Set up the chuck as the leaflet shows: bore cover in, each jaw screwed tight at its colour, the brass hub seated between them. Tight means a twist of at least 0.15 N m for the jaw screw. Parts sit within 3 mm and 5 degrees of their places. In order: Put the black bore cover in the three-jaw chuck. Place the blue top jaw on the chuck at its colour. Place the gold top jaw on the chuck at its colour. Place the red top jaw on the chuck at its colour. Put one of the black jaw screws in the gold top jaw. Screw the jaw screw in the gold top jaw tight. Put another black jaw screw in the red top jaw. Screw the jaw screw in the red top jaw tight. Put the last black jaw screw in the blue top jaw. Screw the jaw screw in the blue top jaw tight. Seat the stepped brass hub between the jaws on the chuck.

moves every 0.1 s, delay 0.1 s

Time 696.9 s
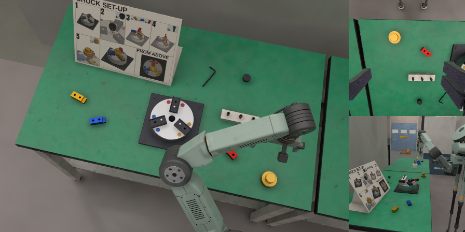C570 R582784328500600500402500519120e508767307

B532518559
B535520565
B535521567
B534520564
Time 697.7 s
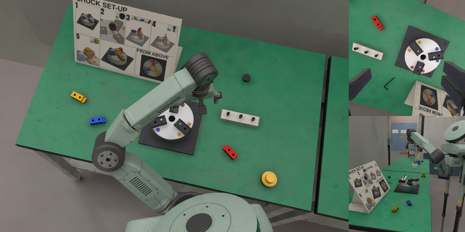C570 R521785363500600500401500486120e459767317

hold
hold
hold
hold
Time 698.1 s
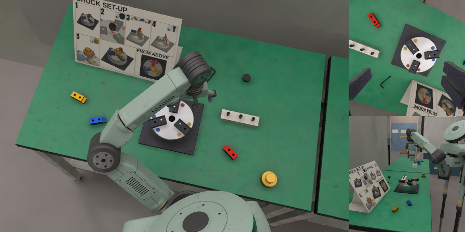C570 R519784363500600500401500484120e455767317

hold
hold
R507514506500501500496
R515529513500502500490
R521540518500503500500
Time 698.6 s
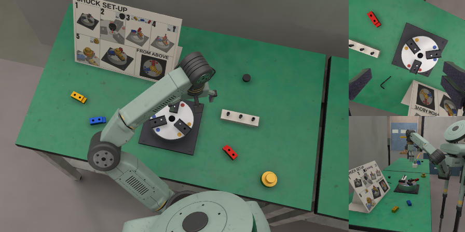C570 R521788365500600500401500485118e455768318

R523545520500504500490
R525547521500504500500e508514523
R527547523501504500489e511513524
R531541527501504499500e517513528
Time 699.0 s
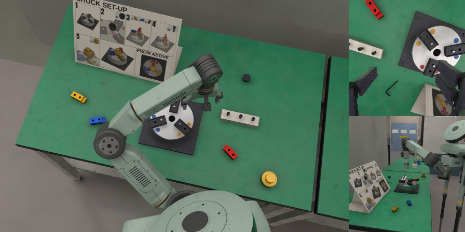C570 R531808373499600499400499491104e458774327

R535534530501505499484
R539527534501506499500
R542521536501506500484
R543517537501506500500
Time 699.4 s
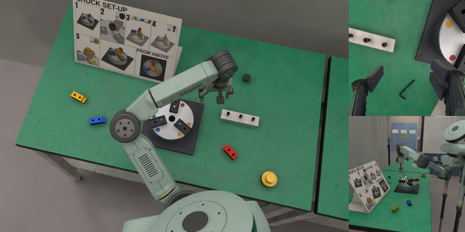C570 R546822387500600499400500499085e468779341

R543514538501507499484
R543513538501507499500
R544514538501506499485
R543515537502506500500
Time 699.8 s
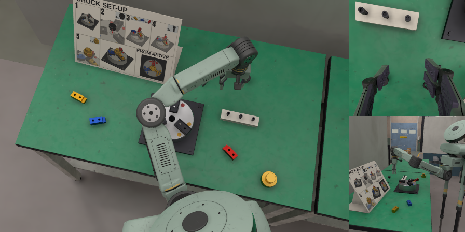C570 R565828402500600499400500508065e487784354

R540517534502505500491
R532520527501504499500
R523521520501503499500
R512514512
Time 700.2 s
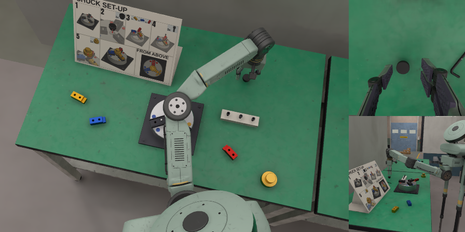C570 R580836415500600499401500515054e508790361

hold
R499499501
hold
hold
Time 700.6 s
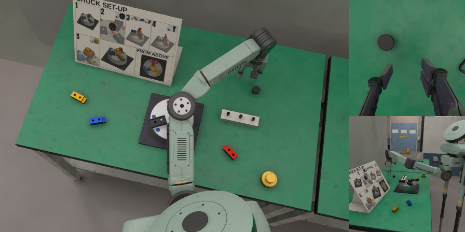C570 R582838417500600500401500516054e512792362

hold
R505501493
R509503486
R512504482
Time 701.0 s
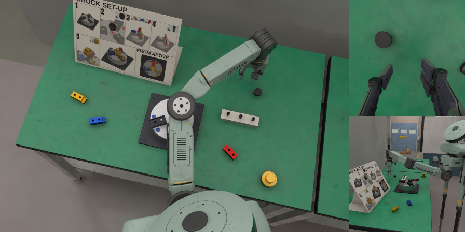C570 R583839415500600500401500516054e512792362

R512504482
R512504482
R510504484500500500500
R506505490
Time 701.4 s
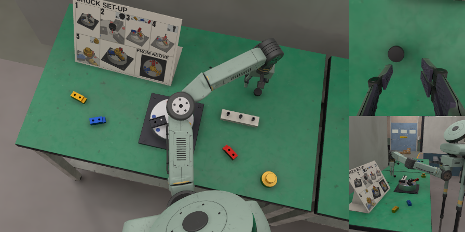C570 R588840407500600500401500516054e511792362

R503506497
R501507500
R500507500
hold
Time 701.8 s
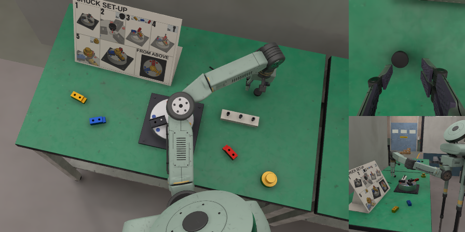C570 R590843406500600500401500516054e511793362

hold
R500500500500500500460
R500500500500500500460
R500500500500500500460
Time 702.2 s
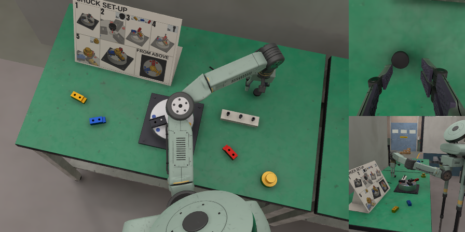C570 R589844406500600500401500516053e511793362

R500500500500500500460
R500500500500500500460
R500500500500500500465
hold
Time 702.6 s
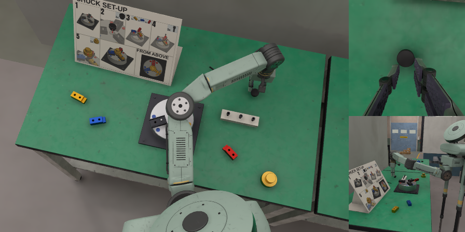C570 R589844406500600500401500516027e511793362

hold
hold
hold
R500501500
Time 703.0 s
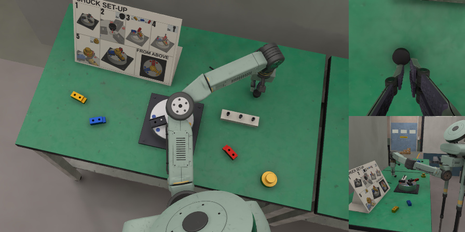C570 R589843406500600500401500516000e511793362

R500490500
R500478500
R500470500
R500469500
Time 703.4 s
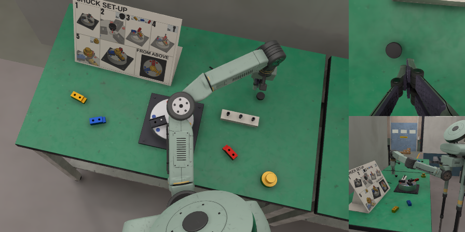C570 R589838406500600500401500516000e511791362

R500480500
R500492500
hold
hold
hold
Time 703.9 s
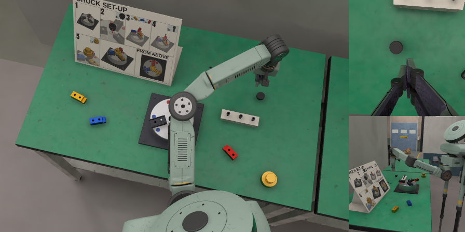C570 R589830406500600500401500516000e513787361

hold
hold
hold
R501500500
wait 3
R502501496500501500514
R504502492500502500528
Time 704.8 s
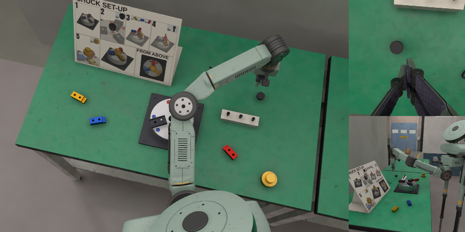C570 R590831406500600500401500516000e513788361

R505503490500503500500
R505504491500503500540
R506506491500503500534
R506508490500502500537e500499500
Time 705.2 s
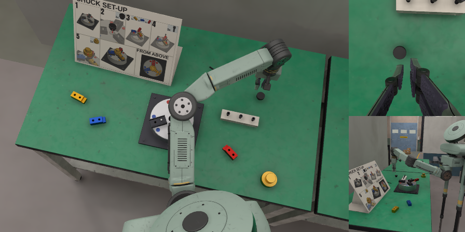C570 R591832402500600500402500519017e513788361

R507513488500502500500
R507516488500502500500
R504513492
hold
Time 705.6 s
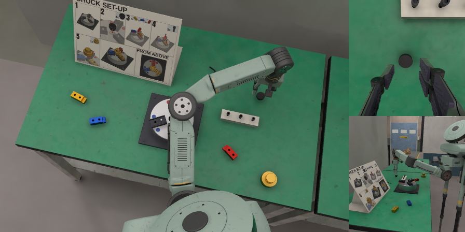C570 R594837397500600501403500523052e513789361

hold
hold
R501506501
R501511501
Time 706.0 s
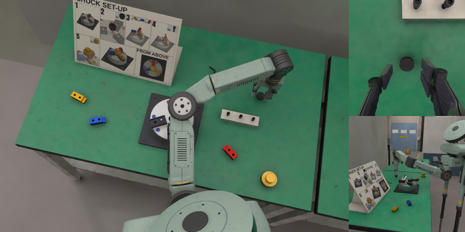C570 R595838397500600501403500523054e512789361

R500512501
R500508500
R500506500
R500506500
